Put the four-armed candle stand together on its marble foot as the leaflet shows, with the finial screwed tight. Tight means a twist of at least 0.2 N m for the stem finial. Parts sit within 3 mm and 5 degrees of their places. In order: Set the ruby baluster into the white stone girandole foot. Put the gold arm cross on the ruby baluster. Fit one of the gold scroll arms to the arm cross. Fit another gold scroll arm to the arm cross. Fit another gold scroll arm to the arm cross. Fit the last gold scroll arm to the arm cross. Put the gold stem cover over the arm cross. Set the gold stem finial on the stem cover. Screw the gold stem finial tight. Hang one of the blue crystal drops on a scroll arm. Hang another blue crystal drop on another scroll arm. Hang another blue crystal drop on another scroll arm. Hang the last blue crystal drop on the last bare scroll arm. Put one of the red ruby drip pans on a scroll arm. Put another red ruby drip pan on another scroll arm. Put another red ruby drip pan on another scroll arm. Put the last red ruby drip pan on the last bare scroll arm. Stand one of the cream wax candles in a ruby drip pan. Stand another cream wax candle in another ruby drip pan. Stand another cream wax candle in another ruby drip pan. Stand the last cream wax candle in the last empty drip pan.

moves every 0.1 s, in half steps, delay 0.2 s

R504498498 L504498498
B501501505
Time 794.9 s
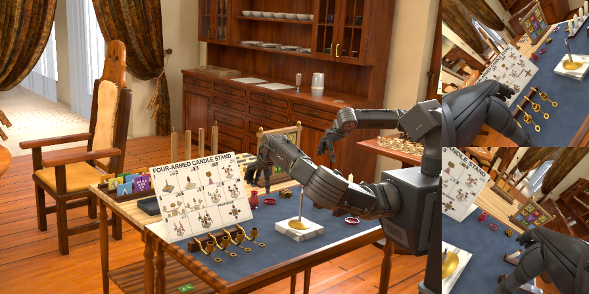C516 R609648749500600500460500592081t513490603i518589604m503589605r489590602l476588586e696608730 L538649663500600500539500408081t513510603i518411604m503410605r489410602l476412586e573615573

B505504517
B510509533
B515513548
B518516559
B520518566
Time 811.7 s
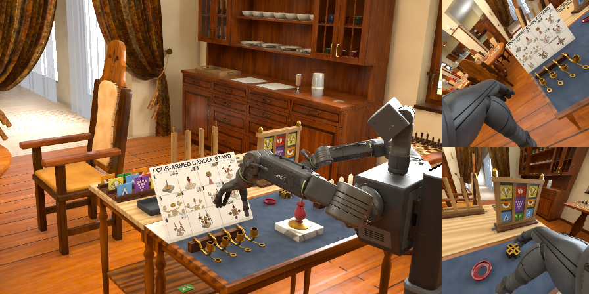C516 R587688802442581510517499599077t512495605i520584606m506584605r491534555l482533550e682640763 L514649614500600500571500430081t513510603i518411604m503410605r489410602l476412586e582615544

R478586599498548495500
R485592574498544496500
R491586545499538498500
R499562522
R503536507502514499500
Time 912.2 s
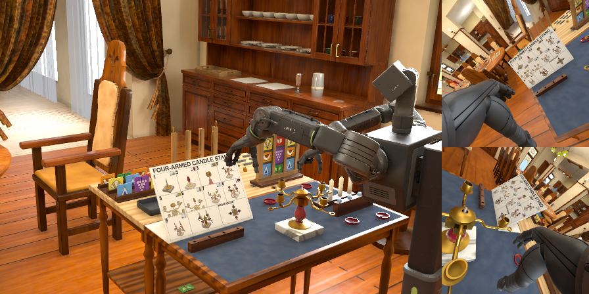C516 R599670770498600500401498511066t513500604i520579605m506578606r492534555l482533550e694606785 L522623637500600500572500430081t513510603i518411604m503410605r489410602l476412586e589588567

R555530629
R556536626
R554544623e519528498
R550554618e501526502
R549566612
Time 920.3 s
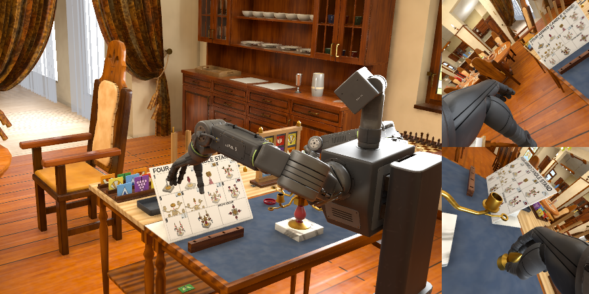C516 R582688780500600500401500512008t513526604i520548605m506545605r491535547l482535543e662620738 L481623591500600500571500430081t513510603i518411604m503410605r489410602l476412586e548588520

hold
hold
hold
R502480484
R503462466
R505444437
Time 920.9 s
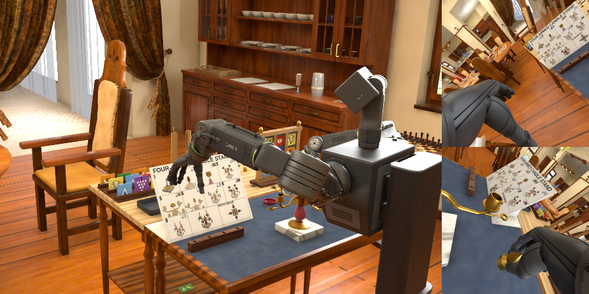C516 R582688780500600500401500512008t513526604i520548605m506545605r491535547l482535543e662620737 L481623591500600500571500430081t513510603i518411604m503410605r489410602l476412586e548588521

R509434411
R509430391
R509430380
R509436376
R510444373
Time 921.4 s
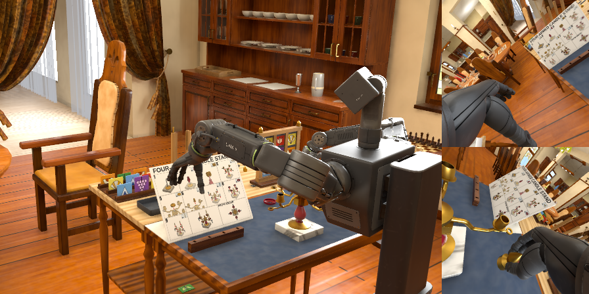C516 R583679768500600501401500512008t513526604i520548605m506545605r491535547l482535543e671616735 L481623591500600500571500430081t513510603i518411604m503410605r489410602l476412586e548588520

R511450375
R510458380
R508474398
R506490423
R503500453
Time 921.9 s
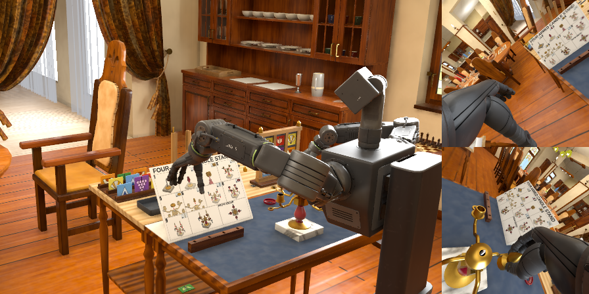C516 R585667741500600501401500512008t513526604i520548605m506545606r491535547l482535543e682614730 L481623591500600500571500430081t513510603i518411604m503410605r489410602l476412586e548588521

R503502477
hold
R503498497
hold
hold
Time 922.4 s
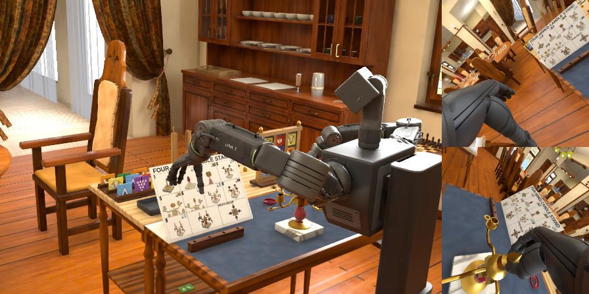C516 R585667733500600500401500512008t513526604i520548605m506545606r491535547l482535543e683615730 L481623591500600500571500430081t513510603i518411604m503410605r489410602l476412586e548588521

hold
R502498499506498504500
R500498500513498510500
R500498500520498515500
R502500499522500516500
R502506499518500512500
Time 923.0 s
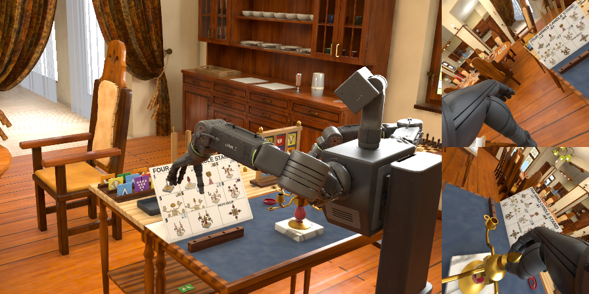C516 R585666733496600506401495511008t513526604i520548605m506545606r491535547l482535543e684615729 L481623591500600500571500430081t513510603i518411604m503410605r489410602l476412586e548588521

R502512499512500508500
R502518499
R502518499
R504514498
hold
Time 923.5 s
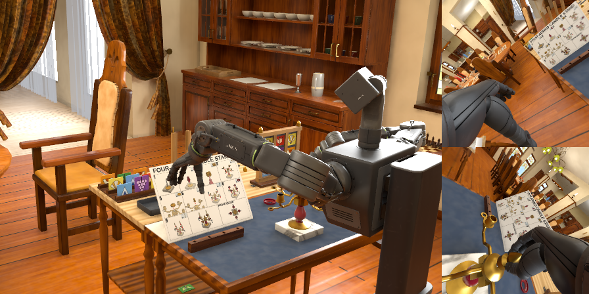C516 R585669734490599514401489510008t513526604i520548605m506545606r491535547l482535543e686617728 L481623591500600500571500430081t513510603i518411604m503410605r489410602l476412586e548588521

hold
R502500499
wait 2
R500498500491502495500e491488504
R500498500484504489500t501514495i499493498m499494497r500501500
R500498500478506485500
R500498500476512484500
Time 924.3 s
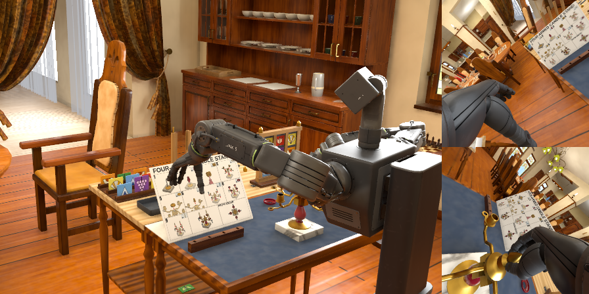C516 R585670734491599513401489511008t512526604i520548605m506545606r491535547l482535543e686617728 L481623591500600500571500430081t513510603i518411604m503410605r489410602l476412586e548588521

R502498499482546488500
R504500498489586494500
R503500497497616497500e451482522
R503498497500630500500i499495498m500495499
R502500495501636502500e395462535
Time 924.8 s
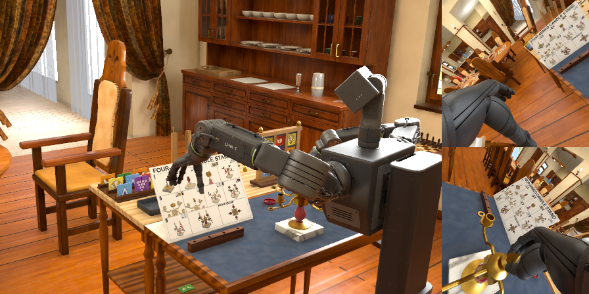C516 R585670734501600500405500532009t512525604i520548605m505546605r492536547l482535543e681614731 L481623591500600500571500430081t513510603i518411604m503410605r489410602l476412586e548588521

R499500492501636502500e362406528
R499502494501636502500e327352504
R500500496502636499500i498494498m500491497e307330473
R501500497503640497500e313348451
R501498497505640496500e329386440
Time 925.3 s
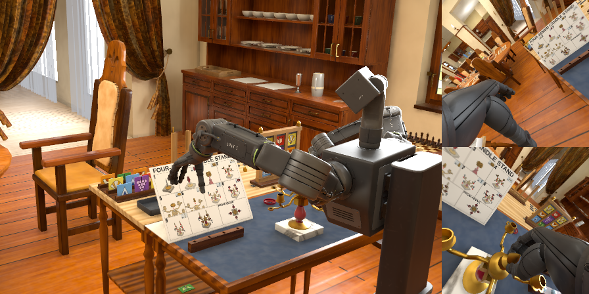C516 R585670734500600498468502595009t510525604i520548605m505547605r492536547l482535543e661602736 L482623592500600500571500430081t513510603i518411604m503410605r489410602l476412586e548588521

R499498498504640498500e353424440
R497500497503630501500e383454449
R495500498502594504500
R495500498501554502500
hold
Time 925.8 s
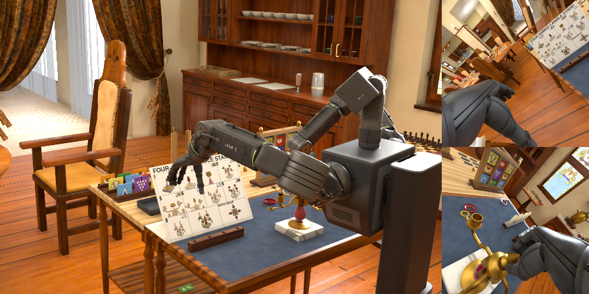C516 R586670733501600500566500575009t510525604i519548605m505546605r492536547l482535543e626578725 L481623591500600500571500430081t513510603i518411604m503410605r489410602l476412586e548588521

hold
hold
hold
R494502501499498503500t502507498i500497499m500495498
R494502501499490503500t500499500i500499500m500499500
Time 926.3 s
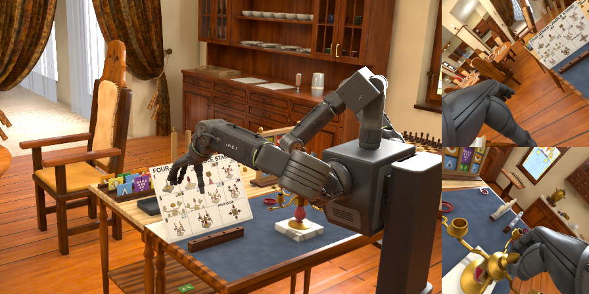C516 R586670733501600500577499564009t510525604i519548605m505546605r492536547l482535543e624578724 L481623591500600500571500430081t513510603i518411604m503410605r489410602l476412586e548588521

R495500502499452503500i500501500m500501500
R495502502501408502500t500498500i499502500m500502500e548494510
R496504502501376502500t500498500m500502500e580504524
R497504499499360503500t500497500i500502500m500503501e612526536
R499506498499354503500t501493500i500509500m500514501r500499503l500499503e642550545
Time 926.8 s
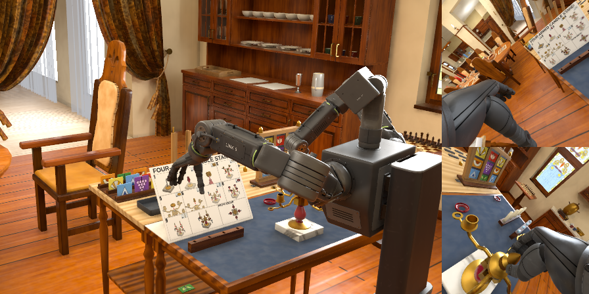C516 R586670734501600500555500584013t510523604i519550605m505548605r492536547l482535543e627578724 L481623591500600500571500430081t513510603i518411604m503410605r489410602l476412586e548588521

R498506496499352503500t502494500i501510500m501517500e665576543
R500506496499352503500t502497500m501517500r500498506l501499505e683602533
R501502497502352504500m500504500r500500503e688626516
R504502498502352504500m500498500r500500503l500500502e674638498
R506504499502352504500t501500500r500500502l500500501e644628485
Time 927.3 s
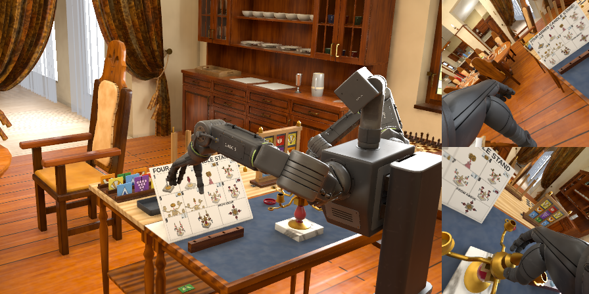C516 R585671733502600498459503591033t511517604i520560605m506565605r492534552l482534547e654587732 L481623591501600500571500430081t513510603i518411604m503410605r489410602l476412586e548588521

R505504502502356505500m500497500l500500501e603604481
R502502505501360506500l500500501e558578488
R501502508501364508500r500500501
R501500506499362507500
R498500505497360508500
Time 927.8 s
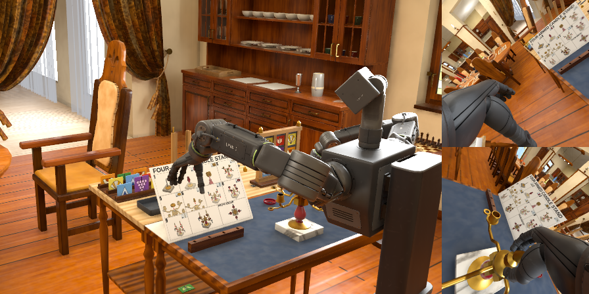C516 R586673733504600499401504513031t512517604i520561605m506561605r492534554l482534549e679610731 L481623591500600500571500430081t513510603i518411604m503410605r489410602l476412586e548588521

R496500502497356508500r500499501
R495500498496354506500
R497500497496352506500e387500532
R498500496495360504500
R498500495496370502500e380466516
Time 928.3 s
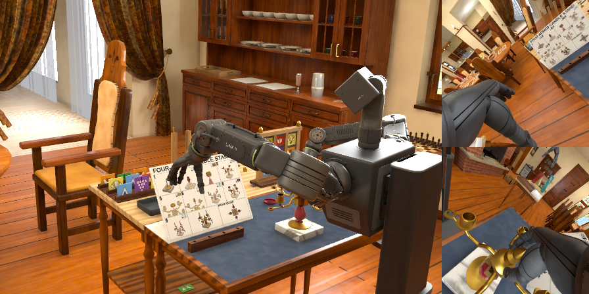C516 R585674734501600501442502418031t512517604i520561605m505561605r492533556l482534549e666613736 L481623591500600500571500430081t513510603i518411604m503410605r489410602l476412586e548588521

R498500495498386501500e376426502
R499498498500422500500e404424494
R503496503
hold
hold
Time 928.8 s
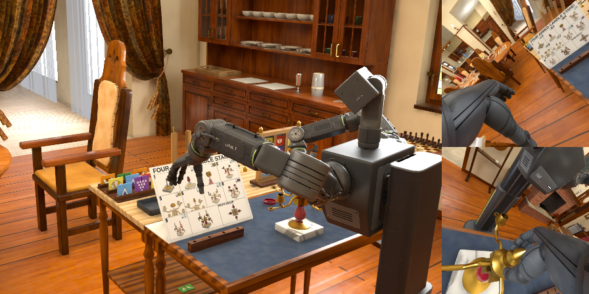C516 R585674733500600499507500400031t512517604i520561605m505561605r492533556l482534549e647605738 L481623591500600500571500430081t513510603i518411604m503410605r489410602l476412586e548588520

hold
Ri500499500l501499501
R501498497t500504500i500494500m500495500
R503498497
Rt500504500i500494500m500495500
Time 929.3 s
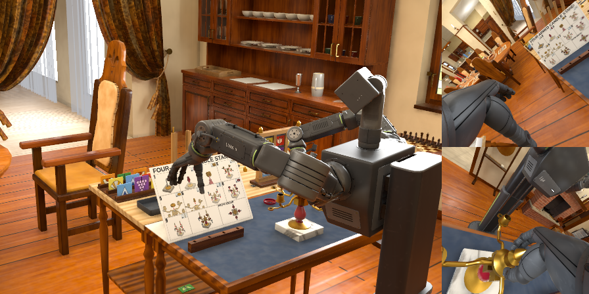C516 R585674733500600500510500401029t512518604i520559606m505560605r492533556l482533550e645602737 L481623591500600500571500430081t513510603i518411604m503410605r489410602l476412586e548588520

R504500498500508500500t500504500i500499500m500495500
R502500499500546500500m499500500
R503500501500588500500t500501500i499497499m500499499e581532501
R503500501500622500500t501505499i499494499m500497499r500501499l500500499e618552496
R505500502500640500500t501509498i499492498m500495498r500500497l500500498
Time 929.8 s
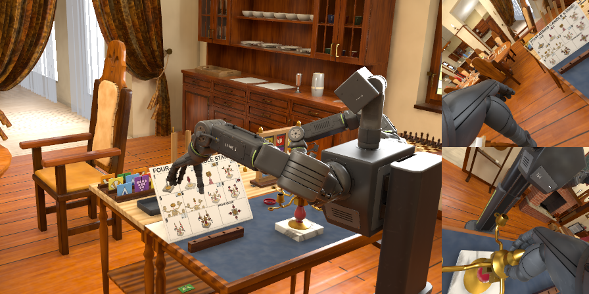C516 R585674733500600500498500400022t512522604i520557606m505556606r492533556l482533550e647603738 L481623591500600500571500430081t513510603i518411604m503410605r489410602l476412586e548588520

R505498502501646502500t502511497i499492498m500495498e631542475
R504498500501648502500t503511497i499491498m500494498l501500498
R503498501500646504500r500500498l501500498e601530466
R503498501500644504500t504509498r500500498
R502498499500640504500m499493498r500500498l500500498e554526478
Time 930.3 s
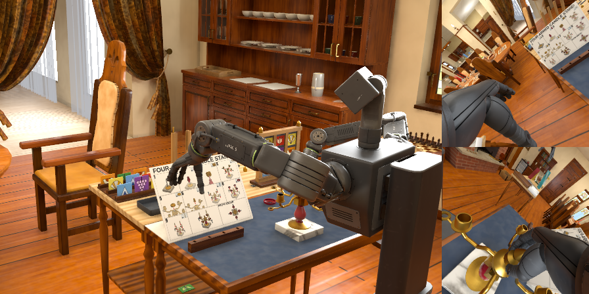C516 R585674733503600501416503445019t511524604i521555606m506555605r492533553l483533548e670610735 L481623591501600500571500430081t513510603i518411604m503410605r489410602l476412586e548588520

R501498497500640504500r500500498l500500498
R501498497502642505500
R500496500504644505500m500494498r500500498l500501498
R500496500505648507500e424484531
R499498498504648505500e385460537
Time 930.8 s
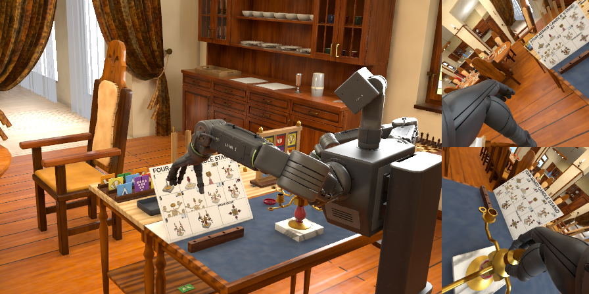C516 R585674733503600499408504539018t512524604i521555606m505554605r492533550l482533545e680614731 L481623591500600500571500430081t513510603i518411604m503410605r489410602l476412586e548589521

R497500497503640503500t503510497m500495498r500501499l500501499e348400527
R497498499504630500500e323358504
R501496502507628497500e313342477
R503496503507634497500t507511498r499501499e316362454
R503496503507642495500e330392441
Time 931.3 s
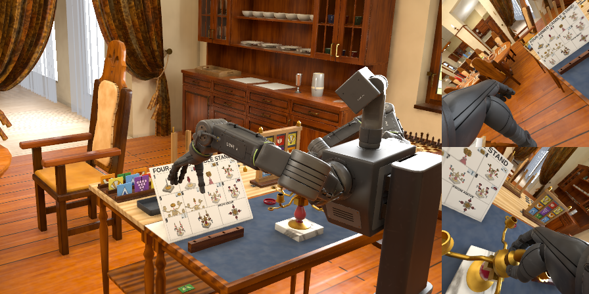C516 R585674733499600497481503598018t509523604i521554606m505554604r492534548l482535543e658603737 L482623591500600500571500430081t513510603i518411604m503410605r489410602l476412586e548588521

R503496501505646496500e349422435
R501496502504630498500e385456448
R501496502504588498500
R501496502502546499500
R501496502502518499500
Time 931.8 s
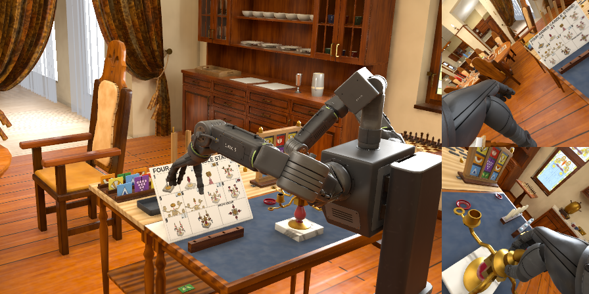C516 R586674733500600499568501574019t511522604i521554606m505553604r491535548l482535543e627582727 L481623590500600500571500430081t513510603i518411604m503410605r489410602l476412586e548588521

hold
R501498502
Rt507512497m500496499r500501499
Rt506511497i498494498m500497499
Rt502504499i499497499m500499499
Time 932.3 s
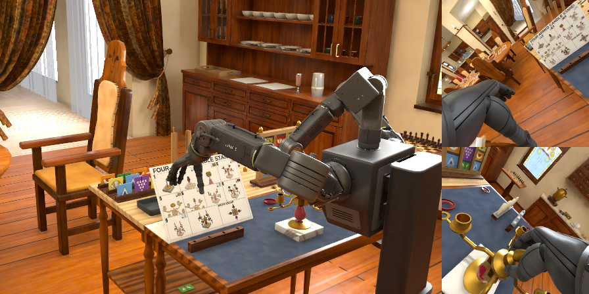C516 R586674733500600500577500564019t511522604i521554606m505553605r491535548l482535543e623581725 L481623591500600500571500430081t513510603i518411604m503410605r489410602l476412586e548589520

R502498504500496500500t499500500i501500500m500500499r500499500
R502498504500462500500t499499500i501501500m500501500
R501498502500418500500t500498500i500502500m500502500e539492509
R500498500500380500500t501498500i500503500m500503500e572500521
R502498499500362500500t501496500i500505500m500505500r500500501e607520536
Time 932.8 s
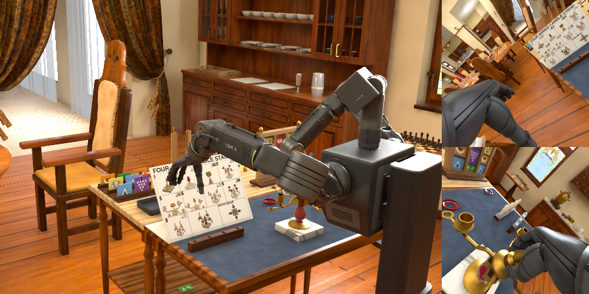C516 R585674734500600500570500572022t511520604i521555606m505555605r491534547l482535543e623581725 L481623591501600500571500430081t513510603i518411604m503410605r489410602l476412586e548589521

R504498498500356500500i500506500m500505500l500498502e639542542
R505498498501354502500t501498500i499504500r500500504l500499505e666566540
R505500496499354503500t501500500l500499504e684590531
R503500497499354503500t501501500r500501504e690614515
R504500498501354502500r500500504l500500501e677628496
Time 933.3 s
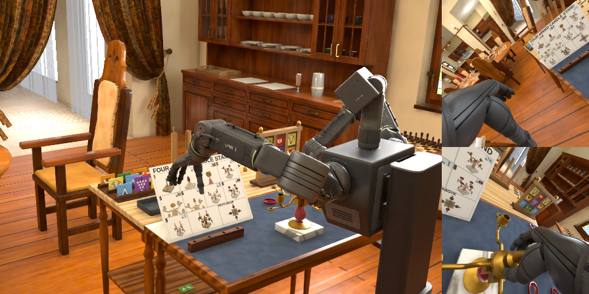C516 R585674734501600499471502596032t512516604i520562606m505561605r492534551l482533547e652589733 L481623591501600500571500430081t513510603i518411604m503410605r489410602l476412586e548589520

R504500500502354504500r500499504l500500501e651622482
R506498504502356504500i500499499l500500501e612600477
R504496505501360506500l501500501e564572483
R501494506499364507500l501500501e526552495
R499494507499364507500l500500501
